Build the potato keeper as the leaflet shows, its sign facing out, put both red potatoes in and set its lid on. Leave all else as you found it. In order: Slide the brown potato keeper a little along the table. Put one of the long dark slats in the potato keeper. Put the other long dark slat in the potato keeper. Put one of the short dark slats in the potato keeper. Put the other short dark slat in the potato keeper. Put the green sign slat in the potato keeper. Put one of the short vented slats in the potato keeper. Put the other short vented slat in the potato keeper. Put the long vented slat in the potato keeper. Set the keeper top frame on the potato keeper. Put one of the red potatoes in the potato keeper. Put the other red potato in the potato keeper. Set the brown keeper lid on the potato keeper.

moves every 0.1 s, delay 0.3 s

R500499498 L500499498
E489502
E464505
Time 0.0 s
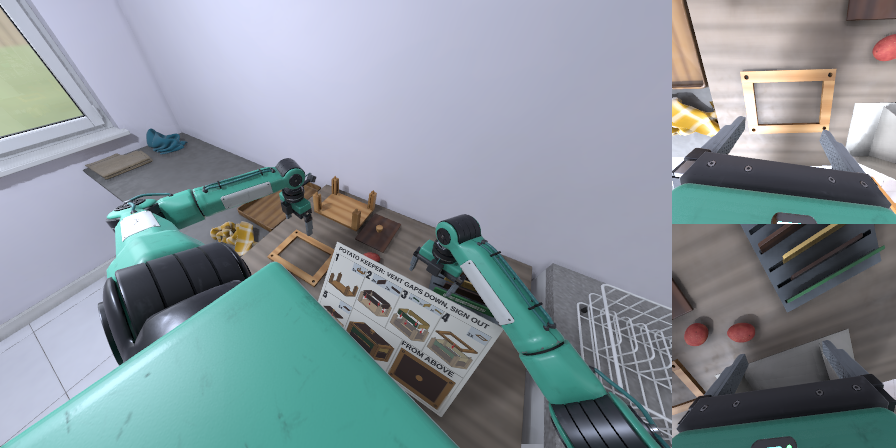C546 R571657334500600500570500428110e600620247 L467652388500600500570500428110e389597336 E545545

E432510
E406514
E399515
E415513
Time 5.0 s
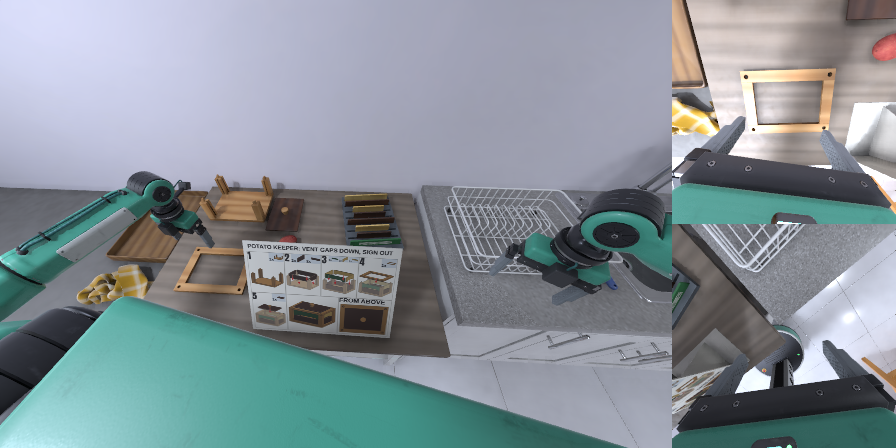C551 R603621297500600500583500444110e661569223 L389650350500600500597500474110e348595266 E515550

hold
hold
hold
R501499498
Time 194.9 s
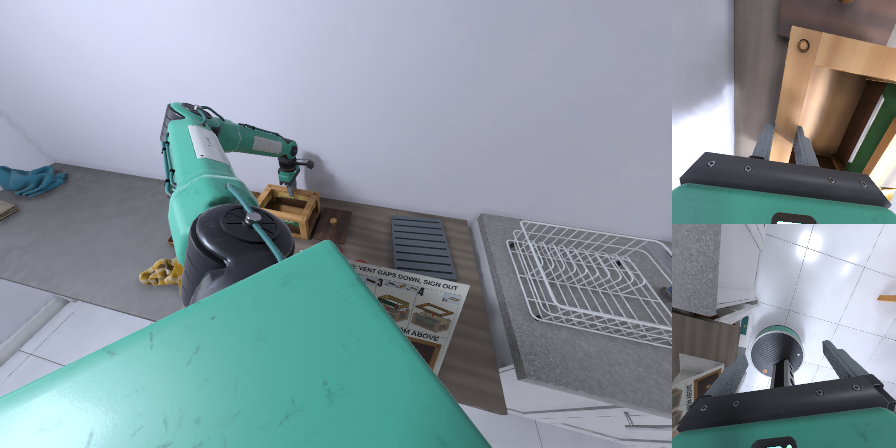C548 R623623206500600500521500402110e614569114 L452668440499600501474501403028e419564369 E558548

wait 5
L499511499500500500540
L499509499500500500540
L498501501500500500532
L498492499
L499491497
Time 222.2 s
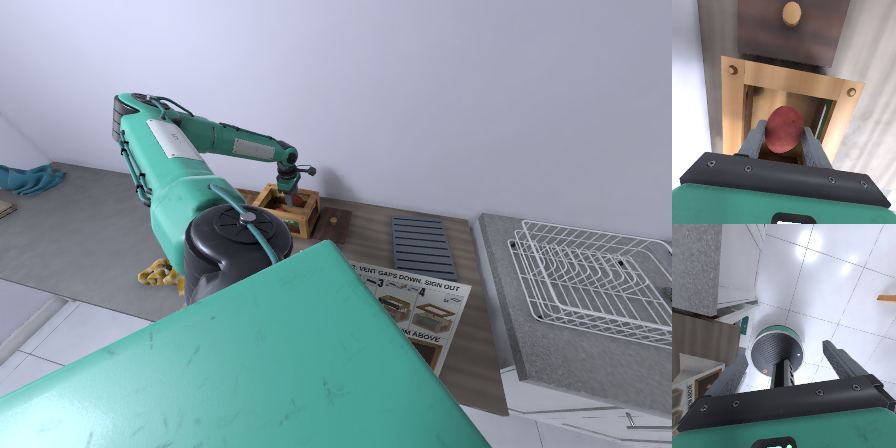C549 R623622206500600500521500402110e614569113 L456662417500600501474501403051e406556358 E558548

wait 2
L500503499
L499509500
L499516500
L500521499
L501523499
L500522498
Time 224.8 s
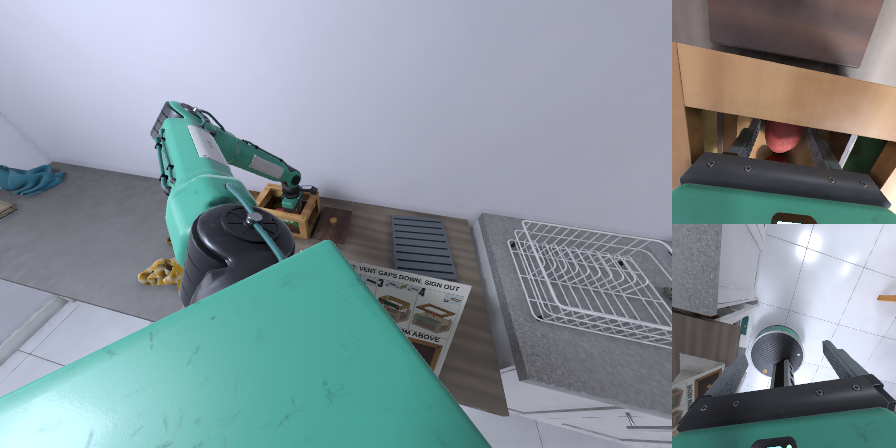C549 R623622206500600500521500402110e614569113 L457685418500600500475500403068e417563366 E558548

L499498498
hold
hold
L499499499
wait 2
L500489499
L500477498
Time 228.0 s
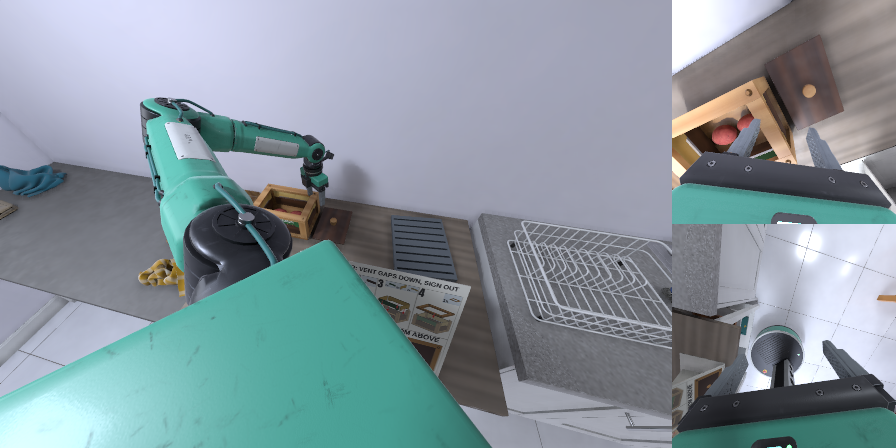C549 R623622206500600500521500402110e614569113 L482655413501600500569499428068e414560364 E558548

L515499496500483500500
L515499497500483500500
L515499497500483500500
L514500496500483500500
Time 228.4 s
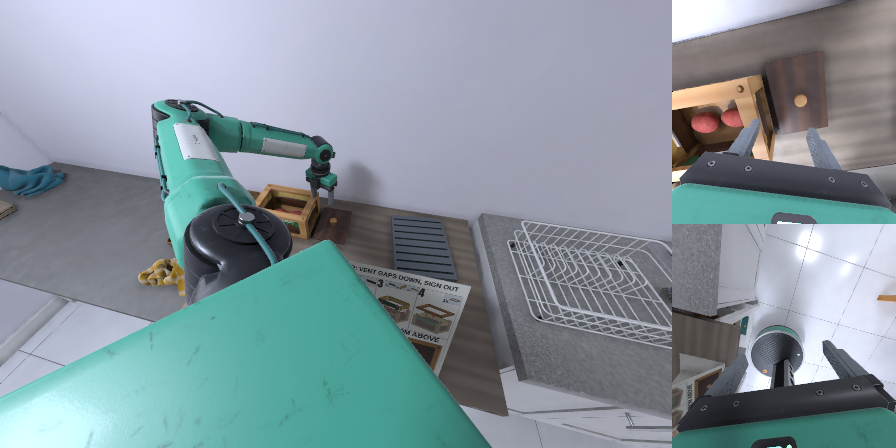C549 R623622206500600500521500402110e614569113 L489655412500600500585500448068e417562366 E558548

L513505497500485500500
L511512498500488500500
L506525498501493500500
L502537498
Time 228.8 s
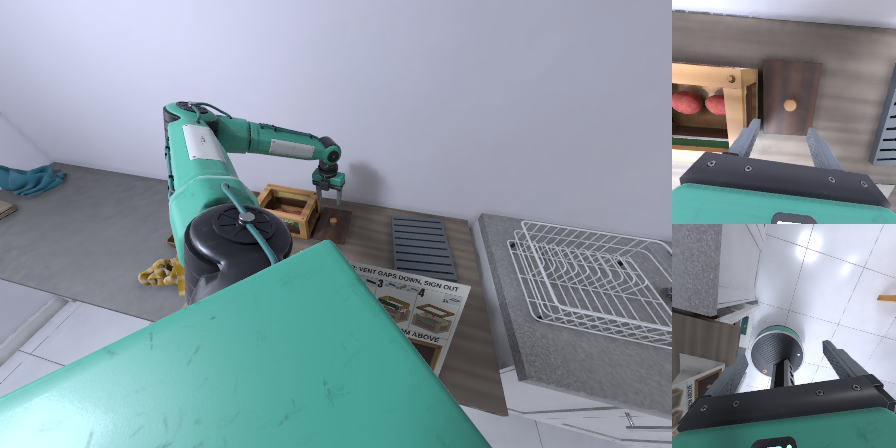C549 R623622206500600500521500402110e614569113 L495656411500600500596500471068e421564369 E558548

L499539499
L499534500
L500525500
L500517499e511504505
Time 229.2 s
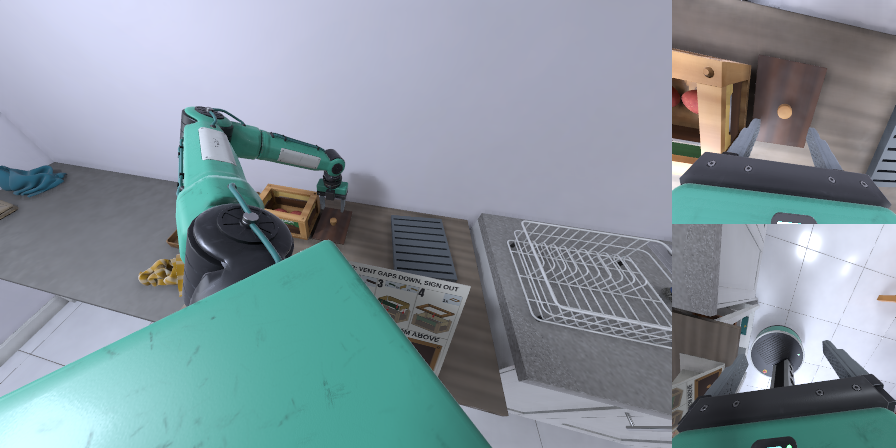C549 R623622206500600500521500402110e614569113 L497670411500600500597500477068e427568372 E558548

L499508499
hold
hold
L500498499
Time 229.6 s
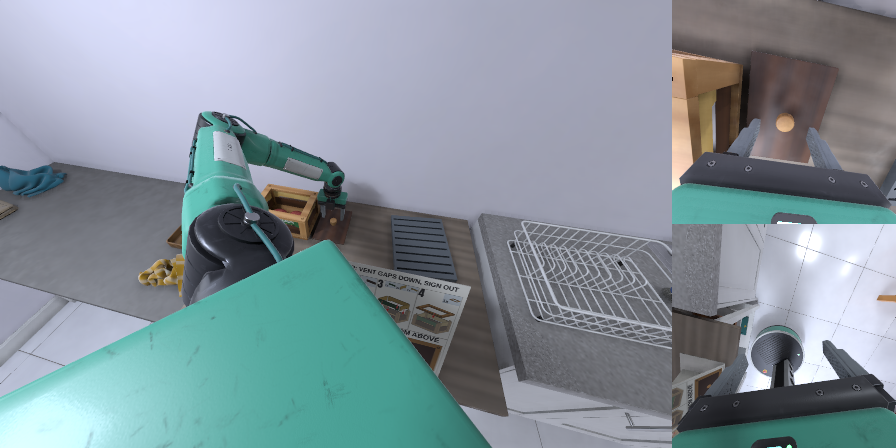C549 R623622206500600500521500402110e614569113 L497679411500600500597500477068e430570373 E558548

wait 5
L500502498500500500495
L500506498
L500510498499500500495
L500512498
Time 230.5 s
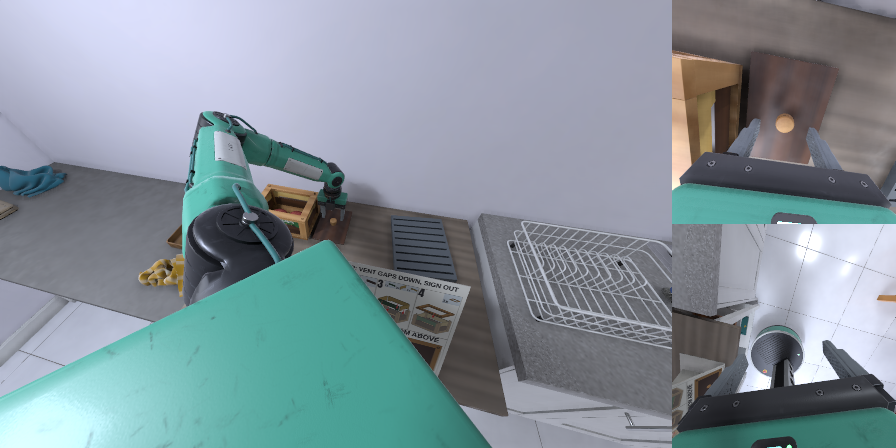C549 R623622206500600500521500402110e614569113 L497679411500600500597500476068e430570373 E558548

L500513498500500500495
L500513497
L500509498500500500495
L499505499
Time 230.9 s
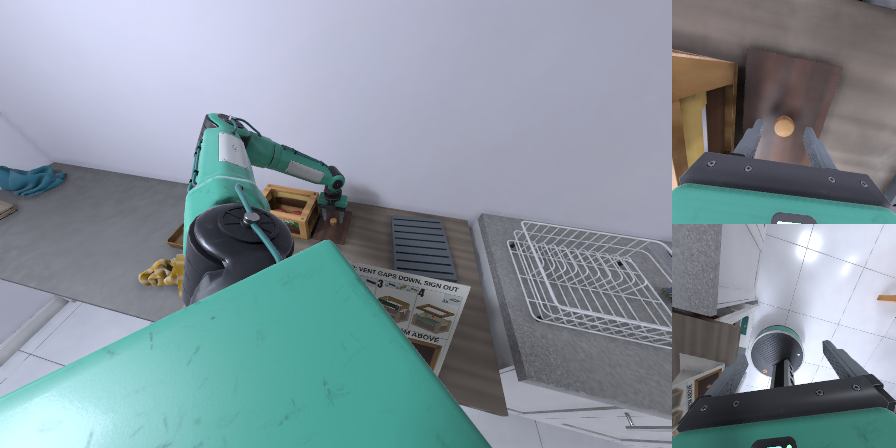C549 R623622206500600500521500402110e614569113 L497684410500600499597500476053e433573374 E558548

L499502499
hold
hold
hold
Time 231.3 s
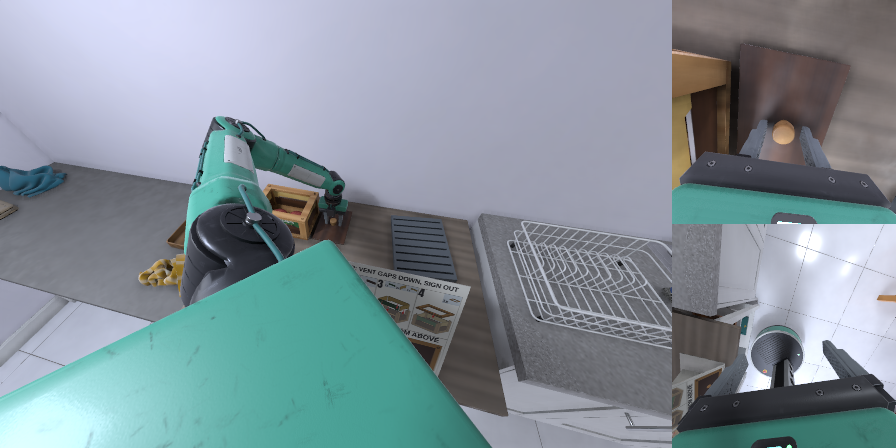C549 R623622206500600500521500402110e614569113 L497688410500600499597500476049e435574374 E558548

L500498499500500500460
L500499499500500500460
L499499499500500500460
L499499499500500500471
hold
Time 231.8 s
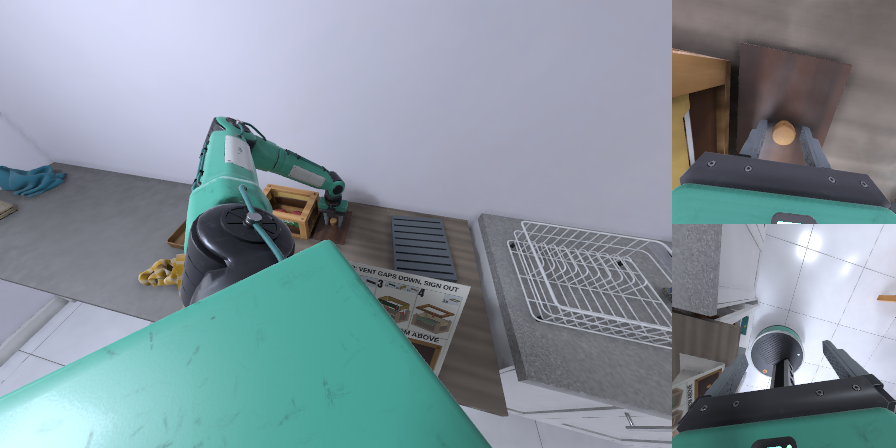C549 R623622206500600500521500402110e614569113 L497688410500600499597500476034e435574375 E558548

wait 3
L500491499
L501482499
L502470499
L502462498
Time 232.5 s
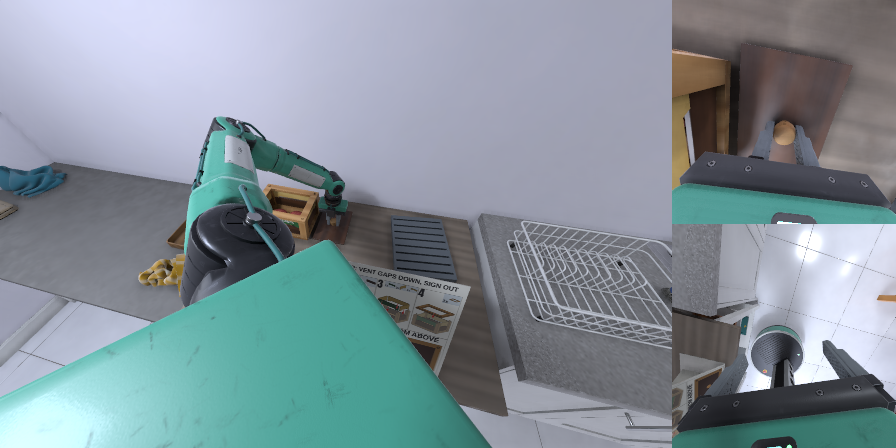C549 R623622206500600500521500402110e614569113 L497688410500600499597500476029e434574374 E558548

L502459498
L502461498
L502462499
L501462500
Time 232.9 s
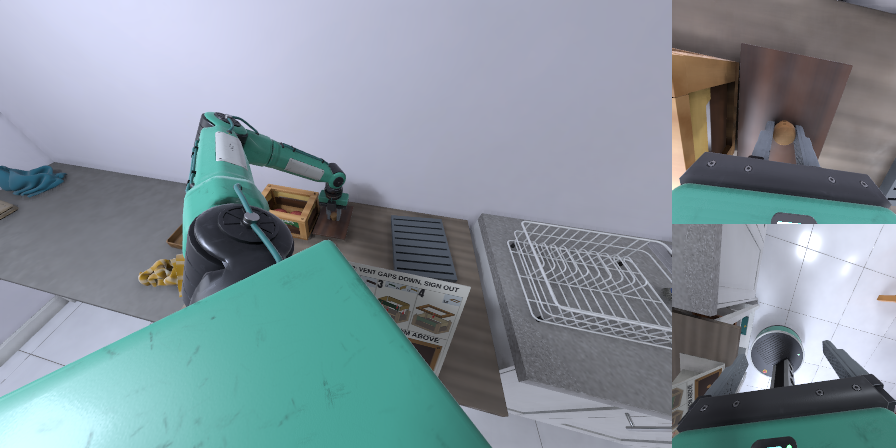C549 R623622205500600500521500402110e614569113 L498675410500600499597500476029e428569372 E558548

L500463500
L497466499500501500500
L493476500500506500500
L488487501500511500500
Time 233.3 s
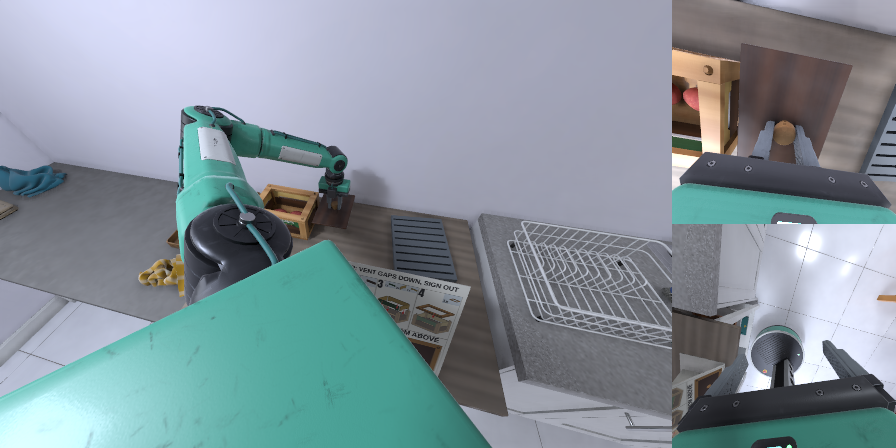C549 R623622206500600500521500402110e614569113 L499661410500600499597500476029e425566371 E558548

L485495501500513500500
L483499502500514500500
L482499502500514500500
L482498501500514500500
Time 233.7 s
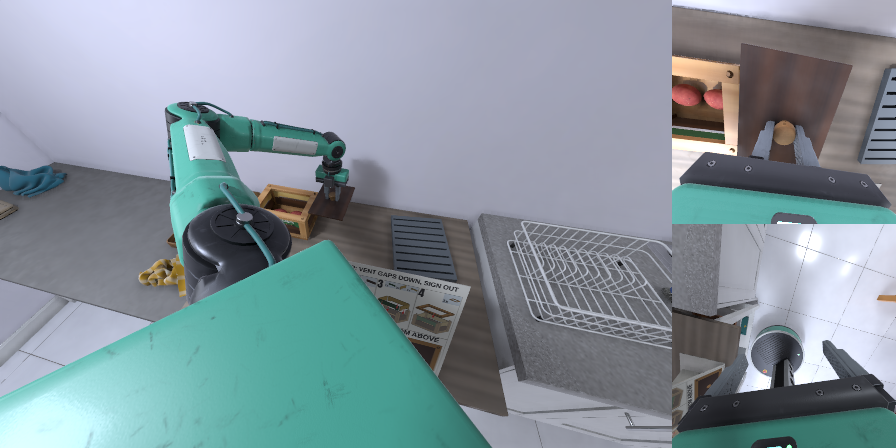C549 R623622206500600500521500402110e614569113 L496651411500600499595500468029e420563368 E558548

L483498501500514500500
L483498501501514500500e491500495
L483498502501514500500
L484498502500515500500
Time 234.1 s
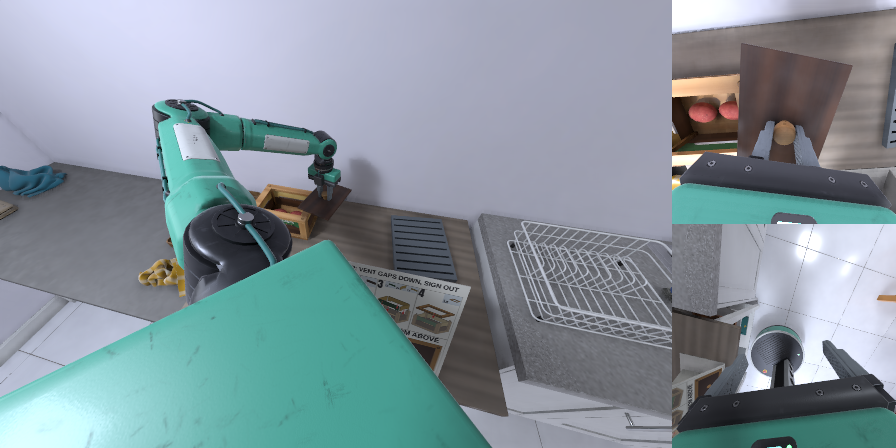C549 R623622206500600500521500402110e614569113 L489651412500600499586500449029e416561366 E558548

L483498502500514500500
L483498502500514500500
L483498502500514500500
L483498502500514500500
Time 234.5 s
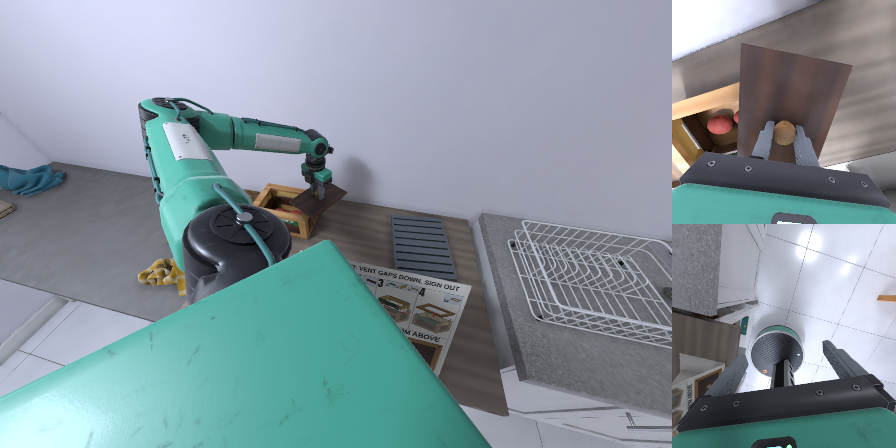C549 R623622206500600500521500402110e614569113 L482650413499600499573500431029e412559363 E558548

L483498501500514500500
L483498501500515500500
L483497502500515500500e492500494
L483497502501514500500
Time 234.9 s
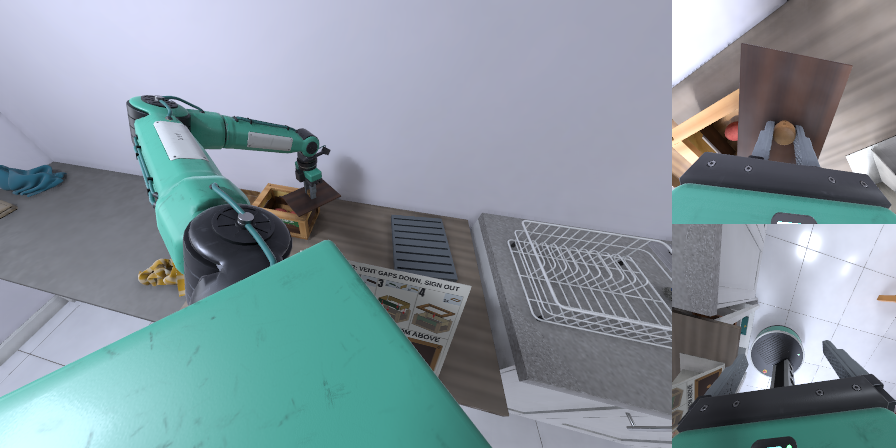C549 R623622206500600500521500402110e614569113 L475650415499600499556500417029e409557360 E558548

L483497502501514500500
L482498501500514501500
L484497502500514500500
L484498502500514500500
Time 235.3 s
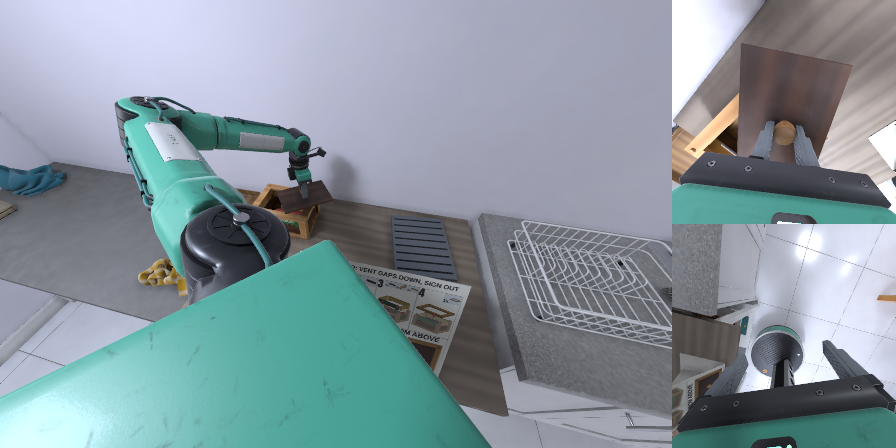C549 R623622206500600500521500402110e614569113 L467651416499600500534500406029e405557357 E558548

L483498502500514500500
L483498501500514500500
L484498502500514500500
L483498502501514500500
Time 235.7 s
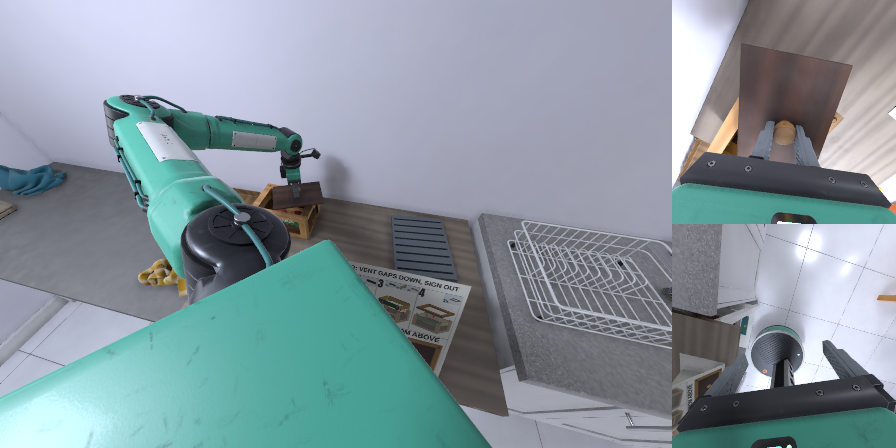C549 R623622206500600500521500402110e614569113 L459651417499600500513500401029e403555355 E558548

L483498501501514500500
L484498501500514500500
L487499501500512500500
L490502500500509500500
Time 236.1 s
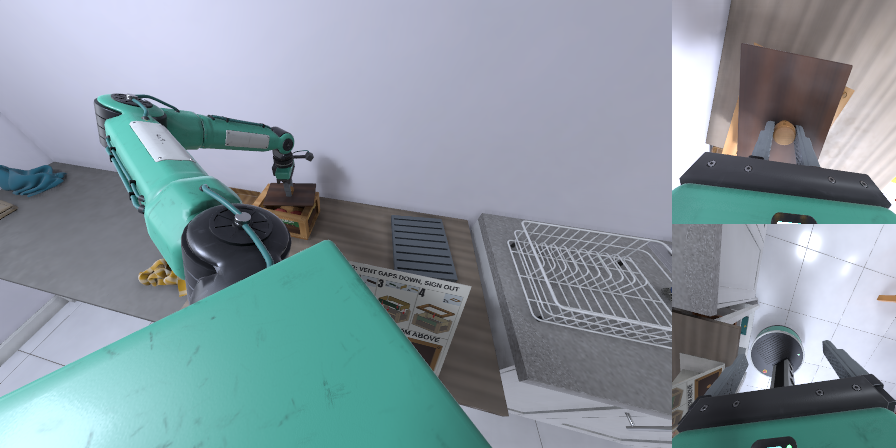C549 R623622206500600500521500402110e614569113 L452651419499600500492500400029e400554353 E558548

L494506499500505500500
L498508499
L500505499
hold
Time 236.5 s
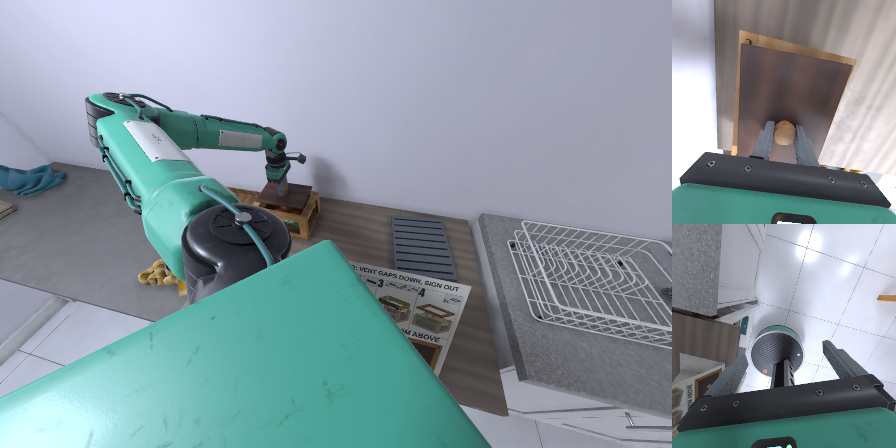C549 R623622206500600500521500402110e614569113 L447652420499600500475500403029e400554352 E558548

hold
hold
hold
L500498499500501500500
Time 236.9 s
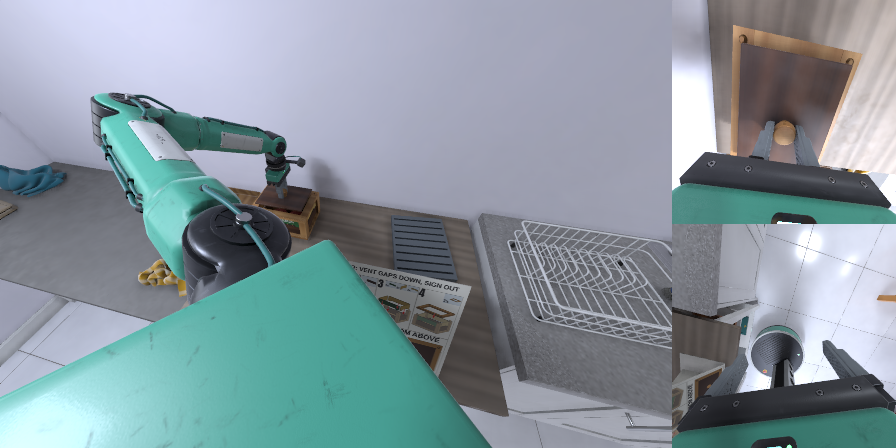C549 R623622206500600500521500402110e614569113 L447654420499600500475500403029e401554353 E558548

hold
hold
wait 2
L499500498
L498502498
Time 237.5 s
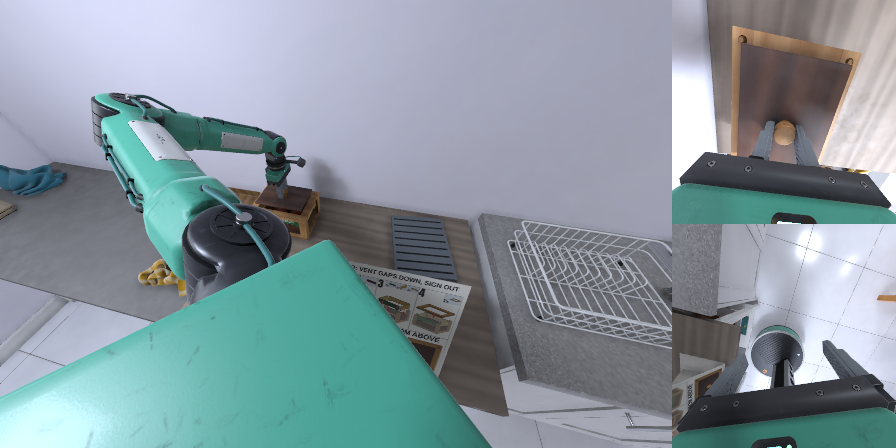C549 R623622206500600500521500402110e614569113 L447654420499600500474500403029e401554353 E558548

L498504498
L498505498
L499504498
L500501499
L500499499
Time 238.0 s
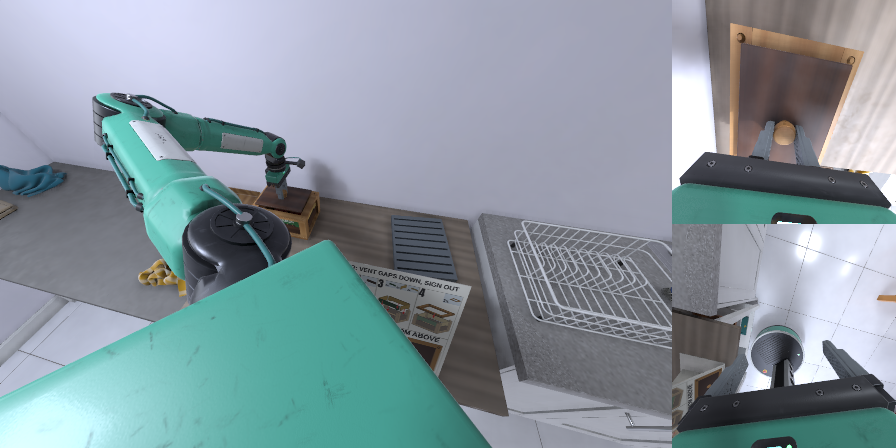C549 R623622206500600500521500402110e614569113 L447656420499600500474500403029e401554353 E558548

hold
hold
hold
hold
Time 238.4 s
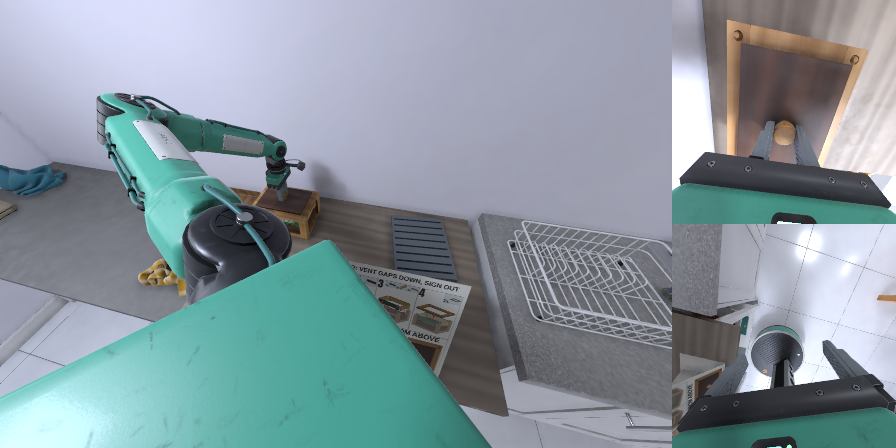C549 R623622206500600500521500402110e614569113 L447658420499600500474500403029e402555354 E558548

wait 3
L500499499
hold
L500500499
L500501499
L500502499
L500502499
L499502499
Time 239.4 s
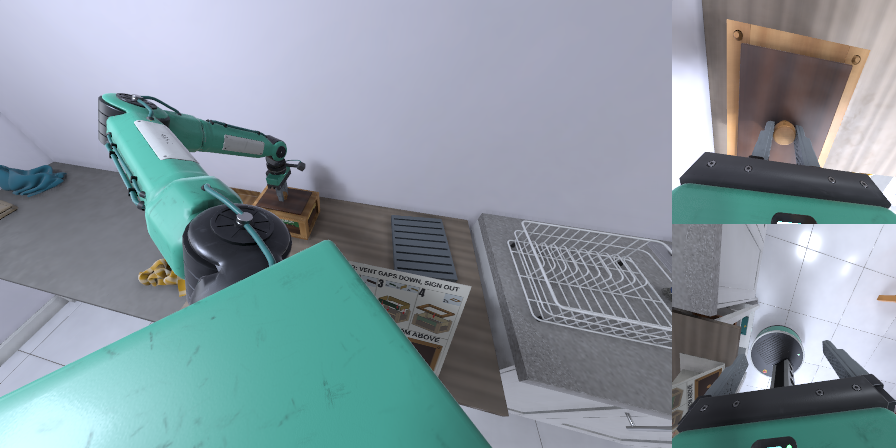C549 R623622206500600500521500402110e614569113 L447658420499600500474500403029e402555354 E558548

L499502498
L499502498
L499503498
hold
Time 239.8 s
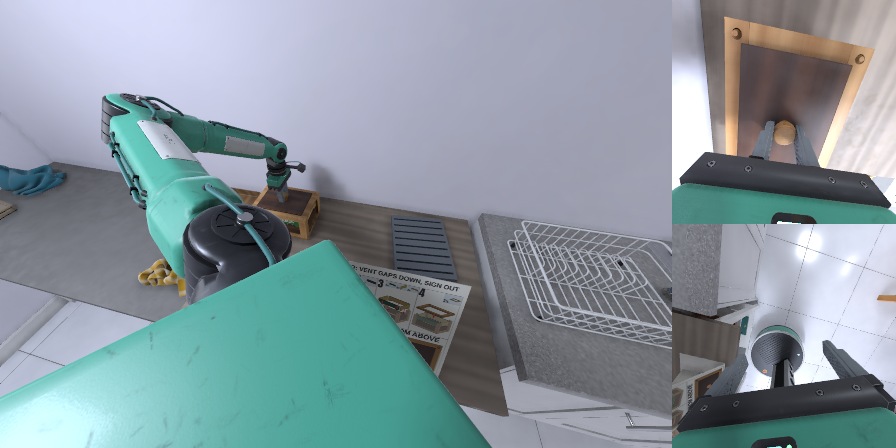C549 R623622206500600500521500402110e614569113 L447660420499600500474500403029e403555355 E558548

hold
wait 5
L499503498500500500540
L499501498500500500540
L499499499500500500536
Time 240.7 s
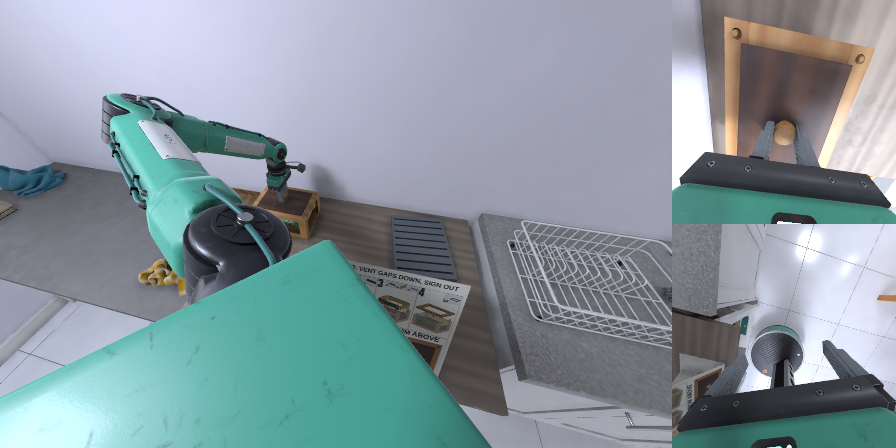C549 R623622206500600500521500402110e614569113 L447660421499600500474500403029e403555355 E558548

L499496499
Le499503500
hold
hold
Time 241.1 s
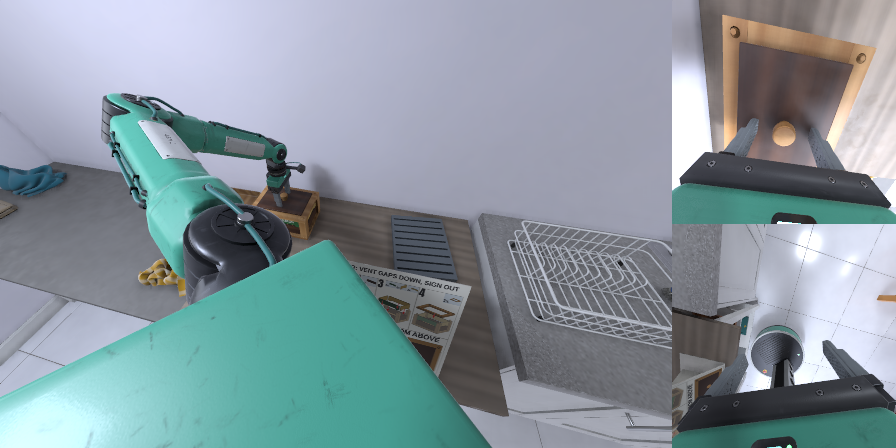C549 R623622206500600500521500402110e614569113 L446660420499600500474500403077e403555355 E558548

hold
hold
L500488499500500500533
L500477498
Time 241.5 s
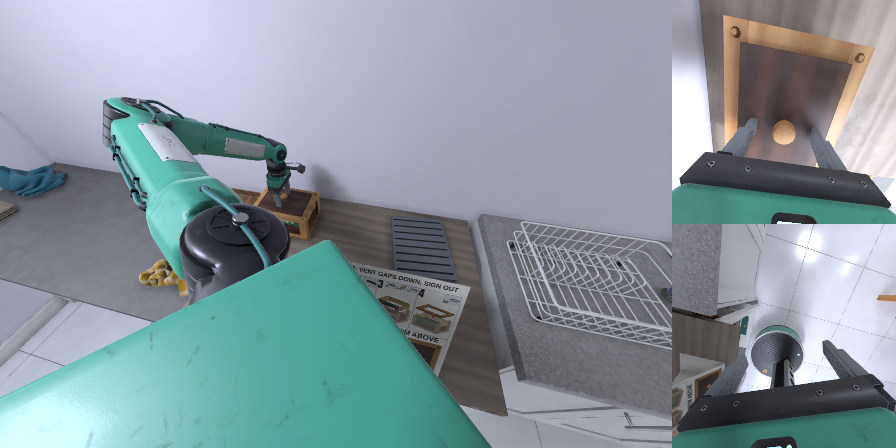C549 R623623206500600500521500402110e614569113 L446661420499600500474500403077e402557355 E558548

L499466496
L499462492
L499472479
L498487466
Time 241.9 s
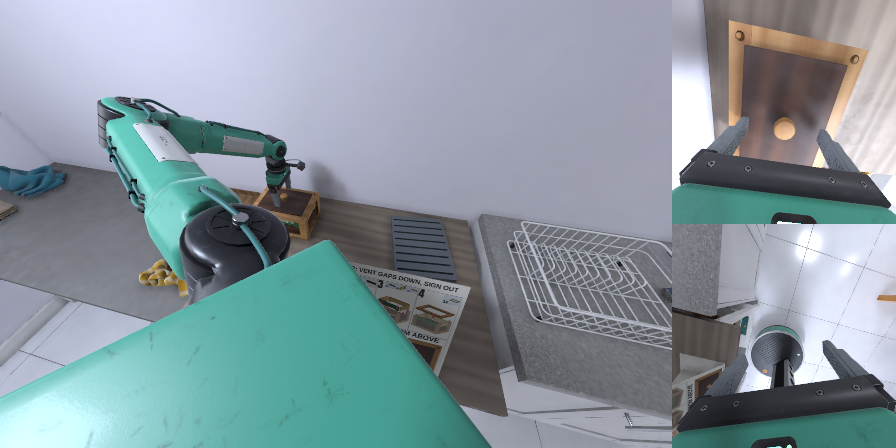C549 R623623206500600500521500402110e614569113 L447655420499600500474499403110e399555351 E558548

L495497457e481491475
L493501452
L494503450500499499500
L495503450
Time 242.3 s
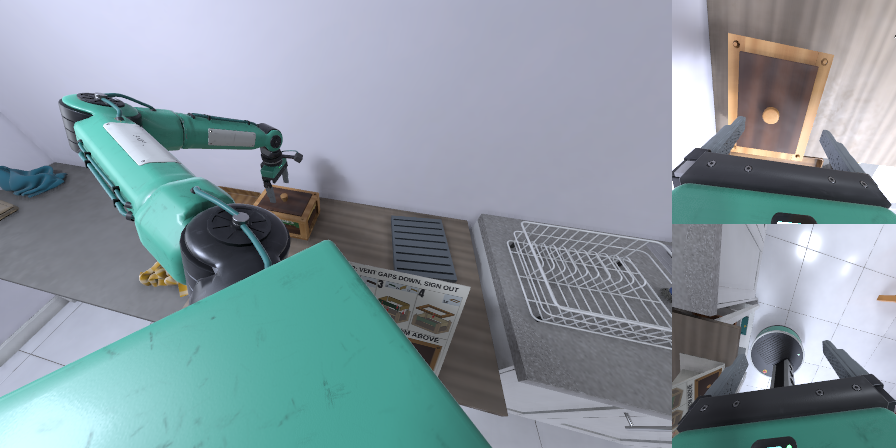C549 R623623206500600500521500402110e614569113 L446645410499600500474500403110e392550343 E558548

L496502451e487489474
L495502453
L494502458
L495502463
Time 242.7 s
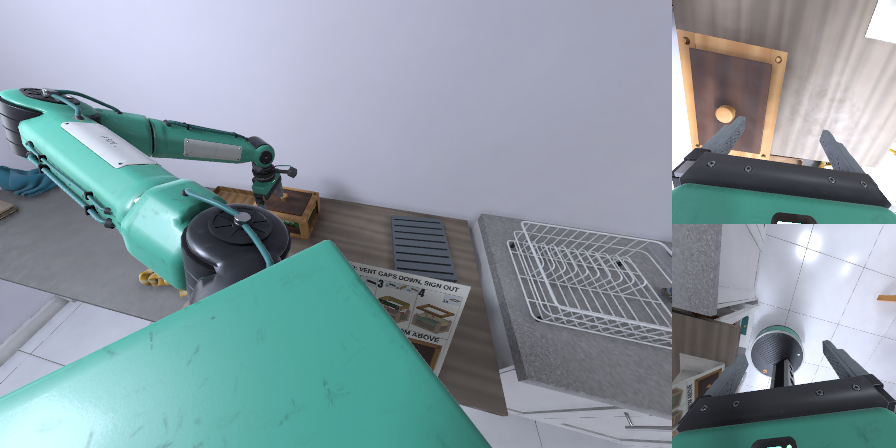C549 R623623206500600500521500402110e614569113 L444646392500600501475500403110e387546334 E558548

L497502471e494495485
L498501480
L498501490
hold
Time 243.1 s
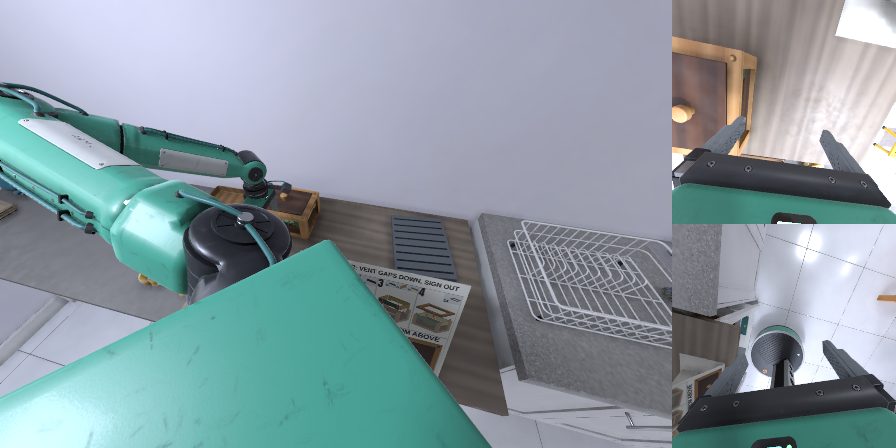C549 R623622206500600500521500402110e614569113 L442647372500600500475500403110e382540322 E558548

hold
hold
hold
hold
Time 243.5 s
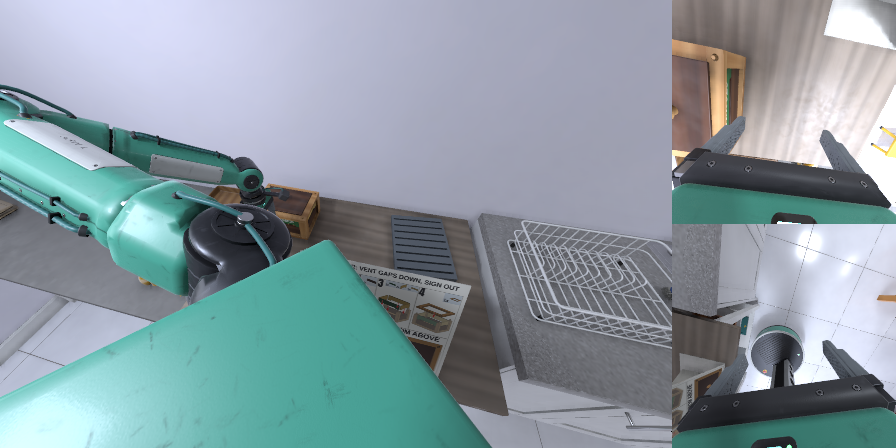C549 R624622206500600500521500402110e614569113 L441647369500600500475500403110e381540321 E558548

hold
hold
L499500499
hold
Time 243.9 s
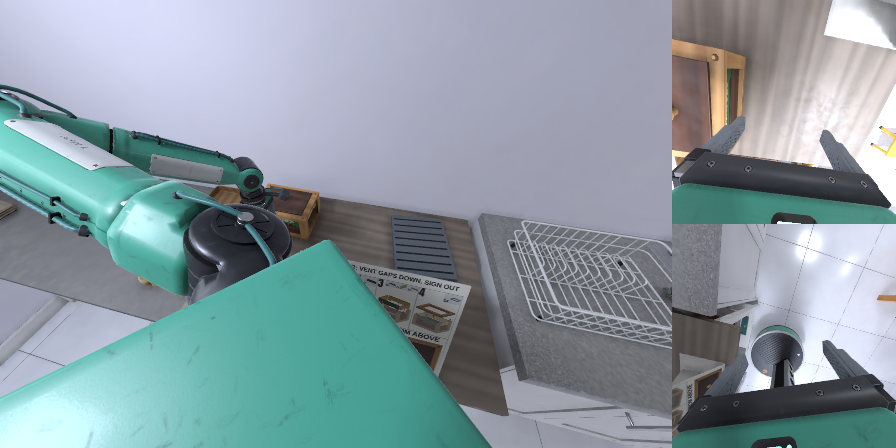C549 R623622206500600500521500402110e614569113 L441647369500600500475500403110e381540321 E558548

hold
hold
hold
hold
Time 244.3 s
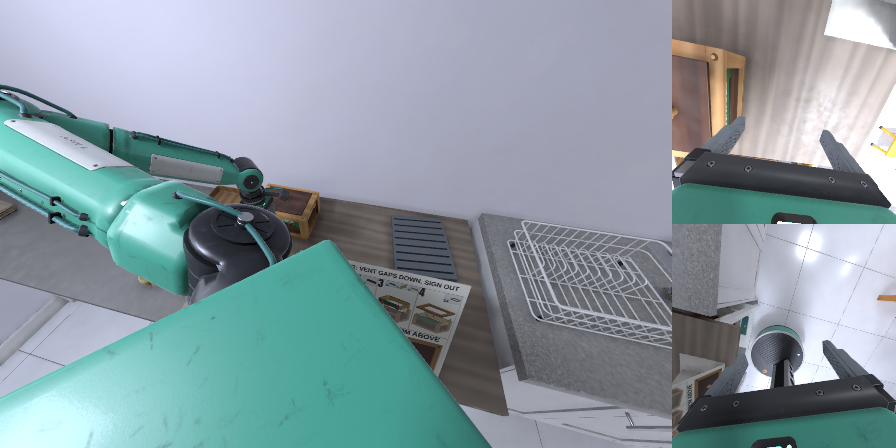C549 R623622206500600500521500402110e614569113 L441647369500600500475500403110e381540321 E558548

hold
hold
hold
hold
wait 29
done
